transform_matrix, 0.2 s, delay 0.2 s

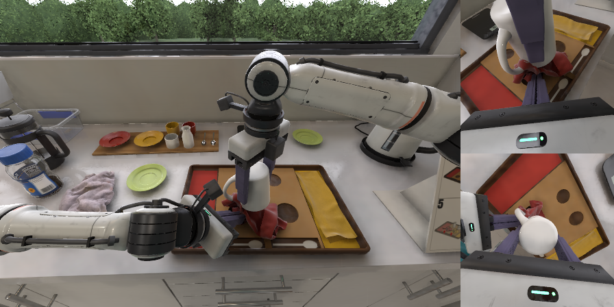R 441 -79 127, 1 -1 -100, 66 -76 1, 76. L 417 -41 36, 48 -54 -70, -75 -66 0, 2. Base. Head -3 39. Camera 156 -5 467, 78 -4 -63, -5 -100 0
right matrix: 0.756 0.655 0.009 0.441 0.655 -0.755 -0.011 -0.079 0.000 0.014 -1.000 0.127; gripper: 0.076
left matrix: 0.462 -0.749 0.475 0.417 -0.520 -0.663 -0.539 -0.041 0.719 0.002 -0.695 0.036; gripper: 0.002
base: 0.000 0.000 0.000
head: -0.053 0.680

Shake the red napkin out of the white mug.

right matrix: 0.756 0.655 0.011 0.439 0.655 -0.756 0.007 -0.079 0.013 0.001 -1.000 0.135; gripper: 0.067
left matrix: 0.471 -0.750 0.465 0.416 -0.528 -0.661 -0.533 -0.041 0.707 0.005 -0.707 0.030; gripper: 0.000
